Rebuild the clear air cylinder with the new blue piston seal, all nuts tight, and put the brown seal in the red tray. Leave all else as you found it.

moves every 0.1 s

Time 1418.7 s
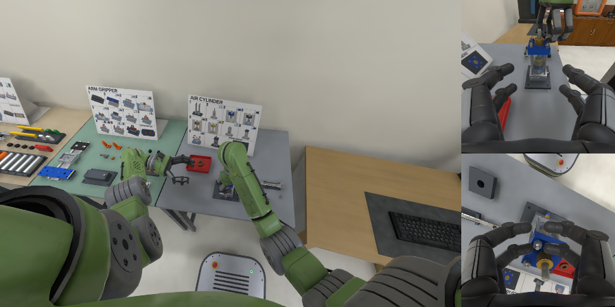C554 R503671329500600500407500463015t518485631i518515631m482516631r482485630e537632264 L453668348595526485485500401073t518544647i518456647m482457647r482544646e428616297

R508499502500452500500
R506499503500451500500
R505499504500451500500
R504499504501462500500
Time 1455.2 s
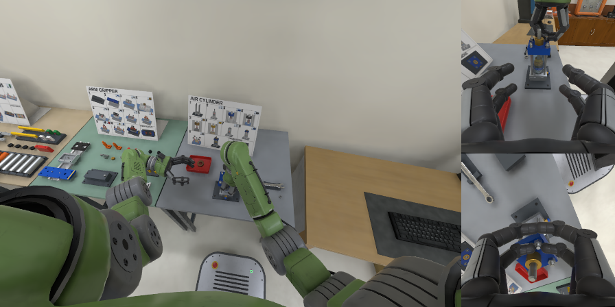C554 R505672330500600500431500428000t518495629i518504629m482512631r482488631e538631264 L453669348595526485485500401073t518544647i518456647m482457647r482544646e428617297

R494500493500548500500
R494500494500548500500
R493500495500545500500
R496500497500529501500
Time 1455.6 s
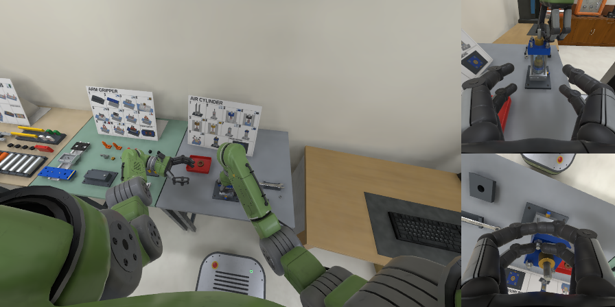C554 R502672329501600500401501485000t518495629i518504629m482511631r482488631e537633264 L453669348595526485485500401073t518544647i518456647m482457647r482544646e428617297

R498500497500512501500
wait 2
Rm500470474
Rt501511491i500481484m500476481r500525481
Rt500499498i500497496m500491493r500510493
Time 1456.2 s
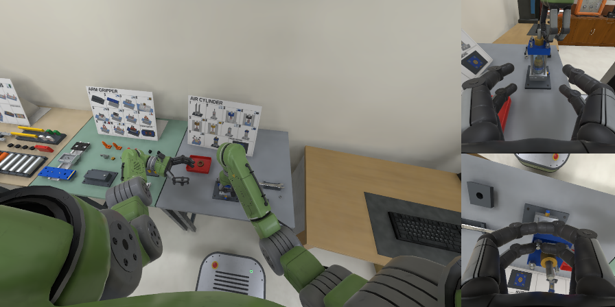C554 R502672329500600500401500490000t518494628i518504629m482511631r482488631e537634264 L453669348595526485485500401073t518544647i518456647m482457647r482544646e427617297

Rt500491502i500510501m500503499r500498499
Rt500491502i500512502m500505499r500496499
Ri500510503m500506500r500496500
R501499499500499500500m500504501
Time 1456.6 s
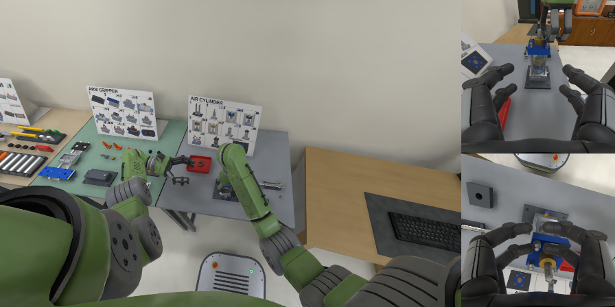C554 R502672329500600500401500489013t518485630i518514630m482515630r482484630e537634264 L453669348595526485485500401073t518544647i518456647m482457647r482544646e428617297

Rm500501501r500499501
R502499500500496500500
R504499500500480500500r500501500
R507499500500463500500
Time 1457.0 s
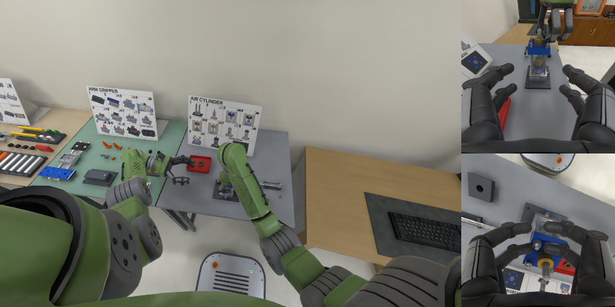C554 R502672329500600500402500478014t518485630i518515631m482516631r482484631e537633264 L454669348595526485485500401073t518544647i518456647m482457647r482544646e428617297

R508499501500454500500
R507499503500452500500
R506500505500451500500
R505500505500454500500
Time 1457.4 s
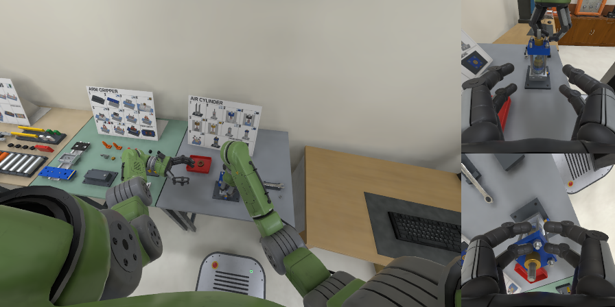C554 R505672331500600500438500422014t518485630i518515631m482516631r482484631e538631264 L453669348595526485485500401073t518544647i518456647m482457647r482544646e428617297

R504499503500471500500
R502499500501489500500
R501499499501498500500
hold
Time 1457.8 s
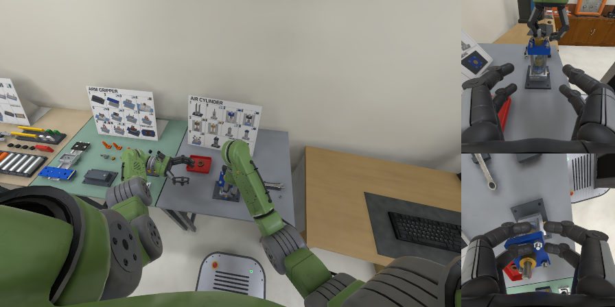C554 R506672332500600500460500408014t518485630i518515631m482516631r482484631e538630264 L453669348595526485485500401073t518544647i518456647m482457647r482544646e428617297

hold
R501496498t500499500i500501500m500501500r500499500
R501493499
R501489499500499500500
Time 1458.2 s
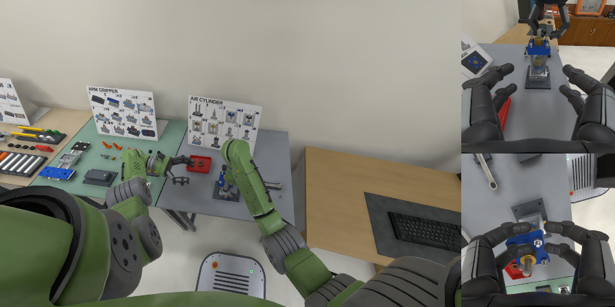C554 R506670332500600500460500408016t518484630i518516631m482516631r482484631e538629264 L453669348595526485485500401073t518544647i518456647m482457647r482544646e428617297

R502487499500497500500
R503488501500493500500
R504492504500488500500
R504496506500484500500
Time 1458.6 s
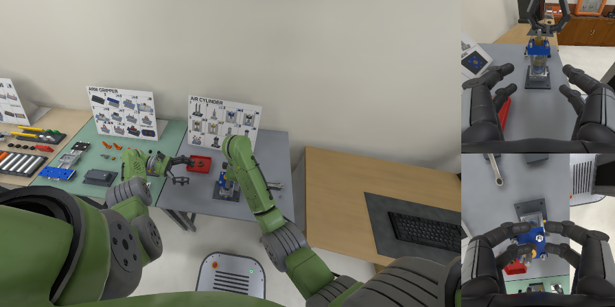C554 R507667333500600500469500405016t518484630i518516631m482517631r482484631e538627266 L453669348595526485485500401073t518544647i518456647m482457647r482544646e428617297

R505498507500481500500
R505498507500480500500
R505498507500480500500
R505498506500480500500
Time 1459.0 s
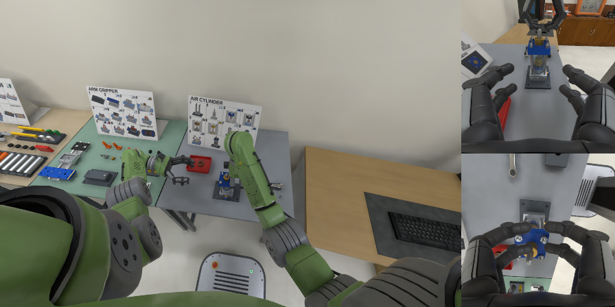C554 R509666336501600500501500400016t518484630i518516631m482517631r482484631e538625268 L453669348595526485485500401073t518544647i518456647m482457647r482544646e428617297

R505498506500480500500
R505498506500481500500
R505498507501481500500
R503499507501481501500
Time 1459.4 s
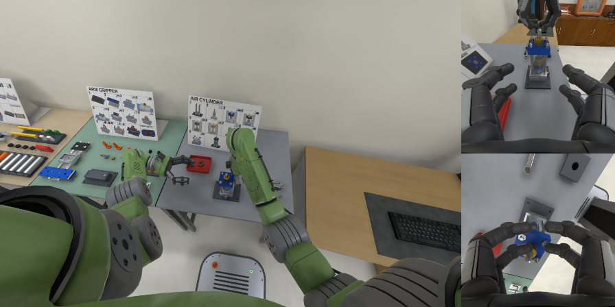C554 R510665340501600500528500404016t518484630i518516631m482517631r482484631e538623270 L453669348595526485485500401073t518544647i518456647m482457647r482544646e428617297

R501500507500480501500
R499500507500480500500
R497500507500480500500
R496500507501481500500
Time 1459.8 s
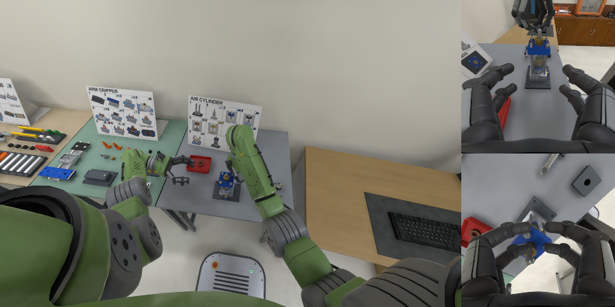C554 R509666343500600499555499416016t518484630i518516631m482517631r482484631e537621273 L453669348595526485485500401073t518544647i518456647m482457647r482544646e428617297

R497500507501481500500
R497499507500480500500
R497500507500480500500
R497500507500481501500
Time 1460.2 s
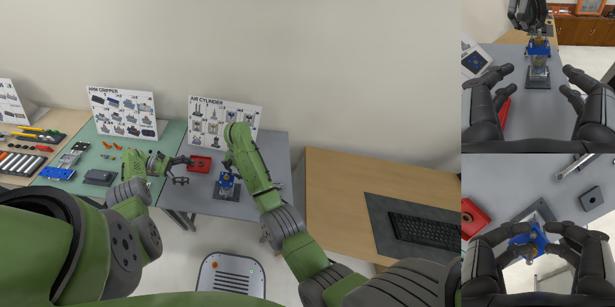C554 R507666346500600499576499435016t518484630i518516631m482517631r482484631e536618276 L453669348595526485485500401073t518544647i518456647m482457647r482544646e428617297

R497501506501481501500
R497503505501482500500
R498507503501484500500
R499507502500488500500
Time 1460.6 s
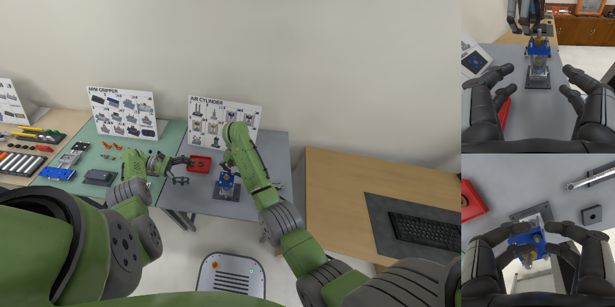C554 R506668349500600500588500453016t518484630i518516631m482517631r482484631e535617278 L453669348595526485485500401073t518544647i518456647m482457647r482544646e428617297

R500506500500493500500
R500503499501497500500
R501501499
hold
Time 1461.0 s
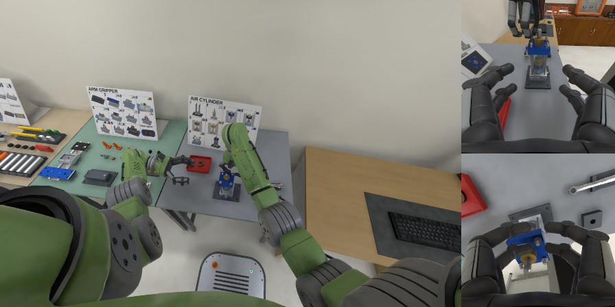C554 R506670349501600500591500459016t518484630i518516631m482517631r482484631e535618278 L453669348595526485485500401073t518544647i518456647m482457647r482544646e428617297

hold
R501501499t500501500i500499500m500499500r500501500
R501503499
R500504499
R500504498
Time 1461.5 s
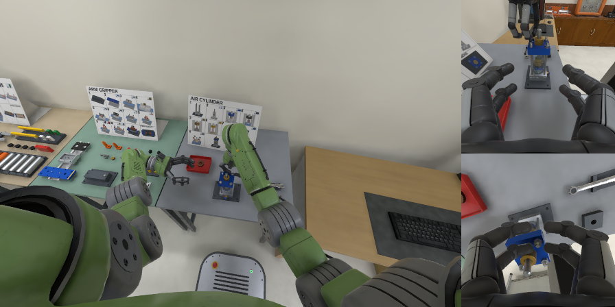C554 R506671349501600500591500459015t518485630i518515631m482516631r482484631e535618278 L453669348595526485485500401073t518544647i518456647m482457647r482544646e428617297

hold
hold
hold
Rt500504500i500495500m500495500r500505500
hold
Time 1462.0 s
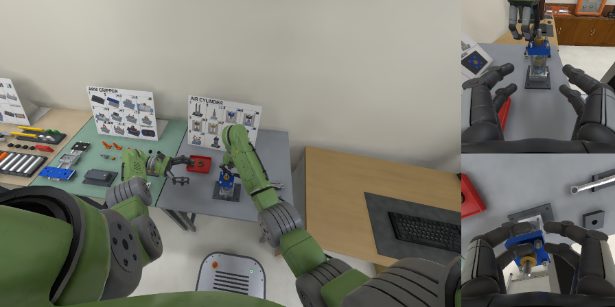C554 R506672349500600500591500459014t518485630i518515631m482516631r482485631e535619278 L453669348595526485485500401073t518544647i518456647m482457647r482544646e428617297

Rt500504500i500495500m500495500r500505500
Rt500504500i500495500m500495500r500502500
Ri500495500m500499500r500500499
Rt500503500i500495500r500500499
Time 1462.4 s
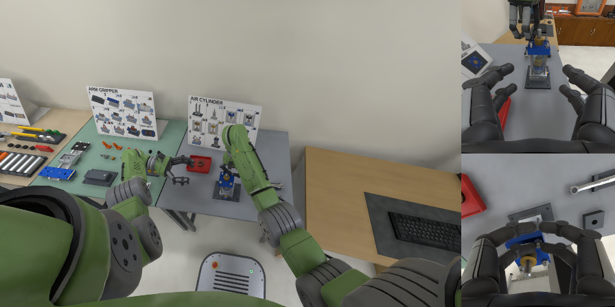C554 R506671349500600501591500459003t518490631i518509631m482511632r482488631e535619278 L453669348595526485485500401073t518544647i518456647m482457647r482544646e428617297

Rt500504500i500496500
R501500499t500504500
Rt500500499i500498499m500498499
Rt500502497i500494495m500494496r500506497
R501500499
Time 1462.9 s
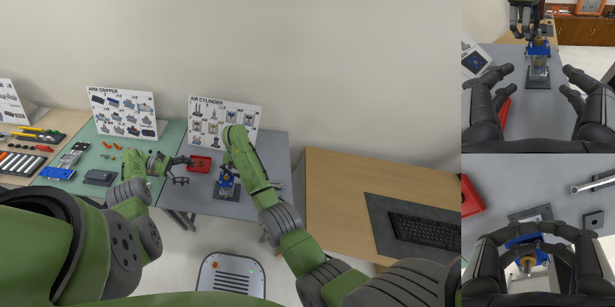C554 R506672349500600500591500459000t518493630i518505630m482511631r482487631e535619278 L453669348595526485485500401073t518544647i518456647m482457647r482544646e428617297

Rt500503498i500493496m500492496r500507497
R502500498500510500500t500504498r500508496
R505500497500528500500i500492496m500491496r500509496
R506500495500543501500m500490495
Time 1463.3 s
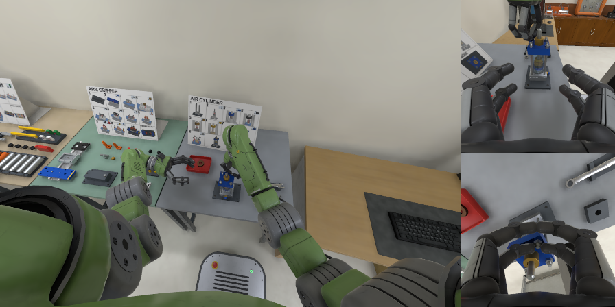C554 R507672349500600500578500438000t518493630i518504630m482511631r482487631e535619278 L453669348595526485485500401073t518544647i518456647m482457647r482544646e428617297

R506500494500548500500t500505497i500491495m500489494r500510495
R506500493500549500500t500506497i500491494m500488494r500511494
R505500492500549500500i500490494r500512494
R503500493500538500500t500507496i500489493m500487493r500513493
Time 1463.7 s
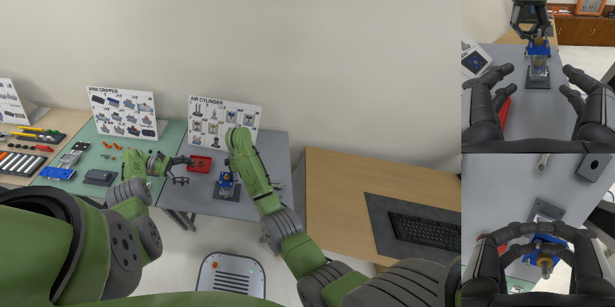C554 R508672346500600500520500402000t518493630i518504630m482511631r482487631e537623275 L454669348595526485485500401073t518544647i518456647m482457647r482544646e428617297

R502500496500520500500i500488493m500486492r500514492
Rt500508495i500488492m500486491r500515492
R502500499i500487491m500485491r500515491
Rt500509494i500486490m500484490r500516490
Rt500507495i500488492m500486491r500515492
Rt500501498i500497496m500493495r500508495
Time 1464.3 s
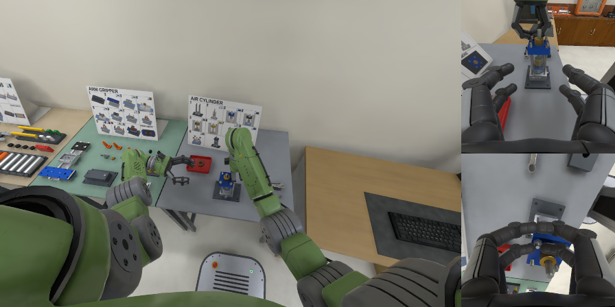C554 R508672346500600500510500401000t519493630i518504630m482511631r482487631e537624275 L454669348595526485485500401073t518544647i518456647m482457647r482544646e428617297

Rt500494500i500508500m500502499r500500499
Rt500492501i500511501m500505500r500497500
Rm500505500
Ri500506501
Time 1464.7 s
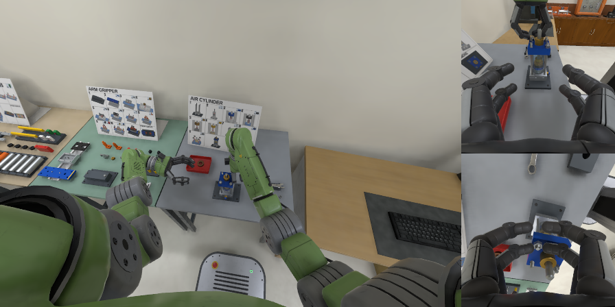C554 R509672345500600500510500401011t518486630i518513631m482514631r482486631e537624274 L454669348595526485485500401073t518544647i518456647m482457647r482544646e428617297

hold
hold
R500499500500489500500
R500499503500471500500
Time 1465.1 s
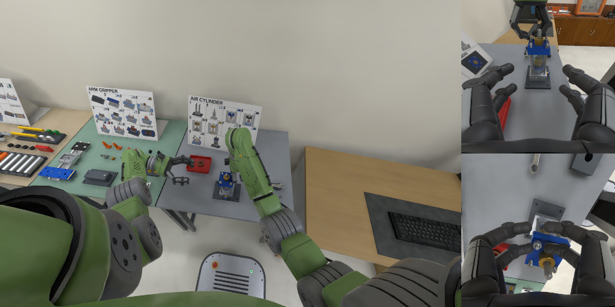C554 R508672346500600500521500402014t518485631i518515631m482516631r482485631e537624275 L453669348595526485485500401073t518544647i518456647m482457647r482544646e428617297

R499499506500457500500
R497500506500452500500
R496499505500451500500
R495499503500451500500
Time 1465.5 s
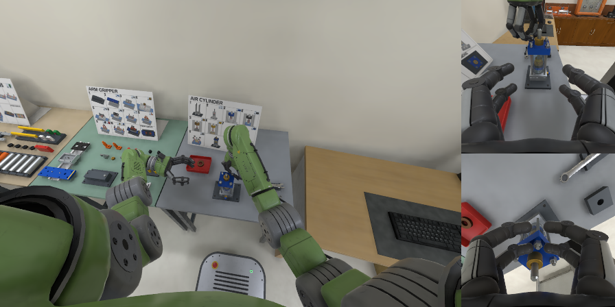C554 R507672349500600499578499438014t518485631i518515631m482516631r482485631e535620277 L453669348595526485485500401073t518544647i518456647m482457647r482544646e428617297

R496499502501462500500
R498499500501481500500
hold
hold
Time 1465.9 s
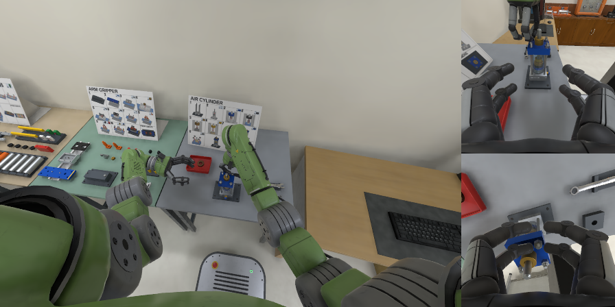C554 R506672349501600500592500460014t518485631i518515631m482516631r482485631e535619278 L454669348595526485485500401073t518544647i518456647m482457647r482544646e428617297

Rt500504500i500497500m500497500r500503500
Rt500506500i500495500m500495500r500505500
Ri500495500m500495500r500505500
Rt500504500i500495500m500495500r500505500
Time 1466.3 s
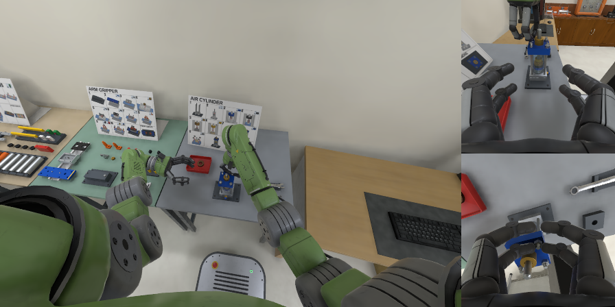C554 R506672349501600500591500459004t519490631i518511631m482512631r482488631e535619278 L453669348595526485485500401073t518544647i518456647m482457647r482544646e428617297

Rt500503500i500495500m500495500r500500499
Rt500503500i500495500m500499500r500500499
Rt500504500i500495500m500500499
Rt500501499i500497498m500496498r500505498
Rt500502497i500495496m500493496r500507497
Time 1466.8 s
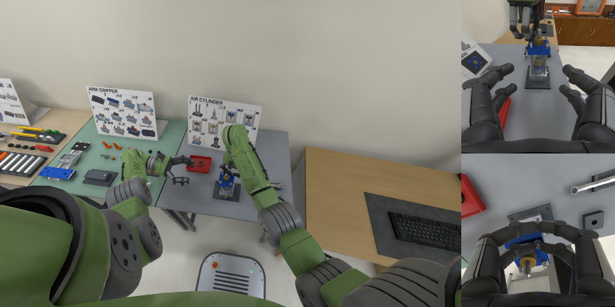C554 R506672349500600500591500459000t519493631i518506631m482511631r482488631e535619278 L453669348595526485485500401073t518544647i518456647m482457647r482544646e428617297

Rt500502497i500494496m500492497r500508497
Rt500503497m500491496r500508496
Rt500504498i500494497m500490496r500509496
R501500498500503500500i500493496m500489495r500510495
R503500497500519500500t500505498r500511495
R506501495500537501500t500505497i500492495m500488493r500512494
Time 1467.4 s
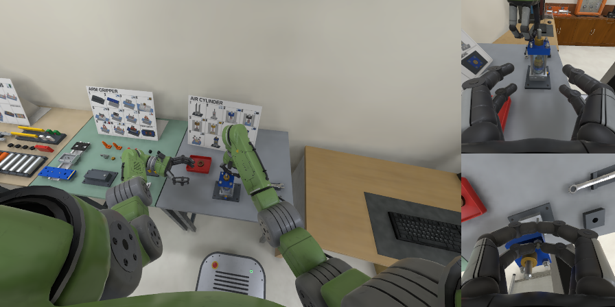C554 R506672349501600500587500450000t519494630i518505630m482511631r482488631e535619278 L453669348595526485485500401073t518544647i518456647m482457647r482544646e428617297

R506501493500547500500i500491495m500487493r500513493
R506501492500549500500t500506496i500490494m500486492
R505501492500549500500r500514492
R504501492500546500500t500507496i500489493m500485491r500515491
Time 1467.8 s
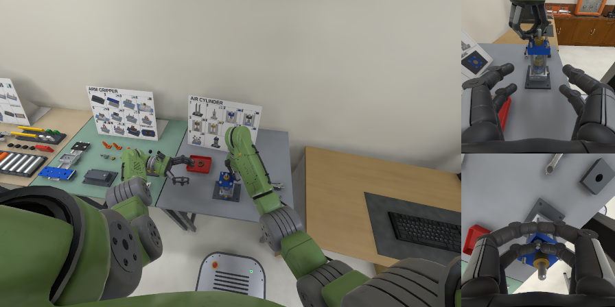C554 R508672347500600500537500407000t519494630i518505630m482511631r482488631e536623276 L453669348595526485485500401073t518544647i518456647m482457647r482544646e428617297

R503501494500530499500t500507495i500488492m500484490r500516490
Rt500508495i500487492m500483490r500517490
Ri500487491m500483489
Rt500509495i500486491m500482489r500518489
R502501499500500500500
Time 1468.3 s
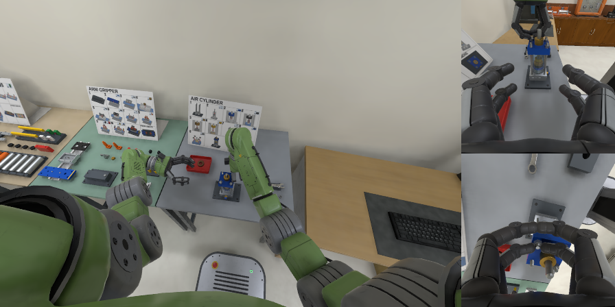C554 R508672346500600500511500401000t519494630i518505630m482511631r482488631e537624275 L454669348595526485485500401073t518544647i518456647m482457647r482544646e428617297

Rt500504496i500492494m500487492r500514492
Rt500496499i500502498m500497496r500504496
Rt500491501i500510501m500504499r500498499
Rt500492502i500511502m500505500r500497500
Rm500505501r500496501
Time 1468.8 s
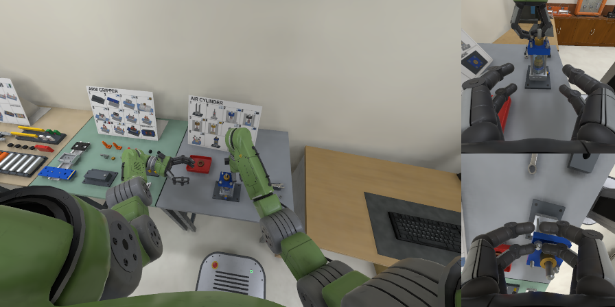C554 R509672346500600500511500401009t519487630i518511630m482513630r482487630e537624275 L454669348595526485485500401073t518544647i518456647m482457647r482544646e428617297

Rr500497501
Rt500499500m500501500r500499500
R500499499500497500500
R499499502500481500500
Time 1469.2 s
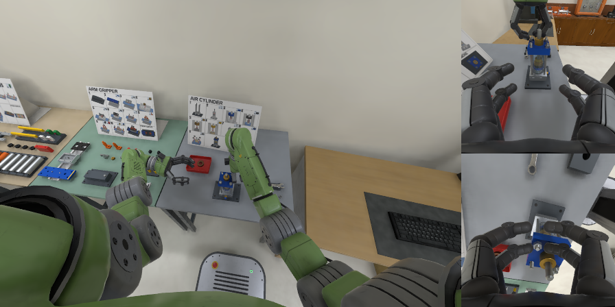C554 R509672346500600500511500401015t519485631i518515631m482516631r482484631e536624275 L453669348595526485485500401073t518544647i518456647m482457647r482544646e428617297

R498499504500463500500
R498499505500453500500
R497499505500452500500
R496499504500451501500
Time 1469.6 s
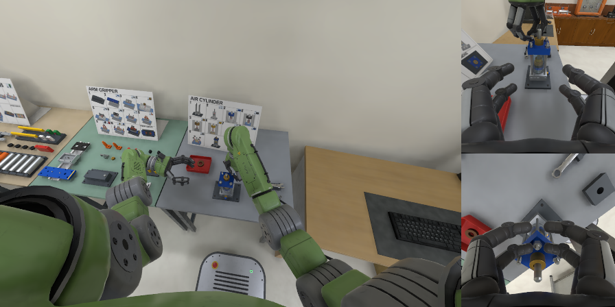C554 R507672348501600500566499425015t519485631i518516631m482516631r482484631e535621277 L453669348595526485485500401073t518544647i518456647m482457647r482544646e428617297

R495499503500454501500
R497499501501471500500
R499499500501489500500
hold
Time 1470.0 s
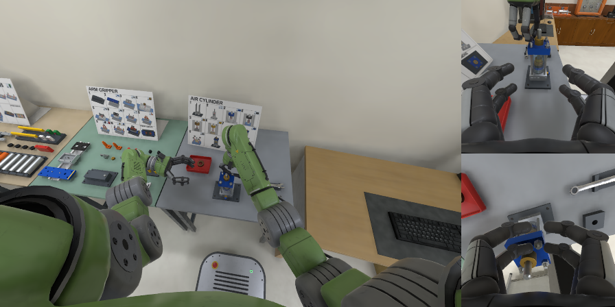C554 R506672349500600500592500460015t519485631i518516631m482516631r482484631e535619278 L453669348595526485485500401073t518544647i518456647m482457647r482544646e428617297

hold
Rt500503500i500497500m500497500r500503500
Rt500505500i500495500m500495500r500505500
Rt500505500i500495500m500495500r500505500
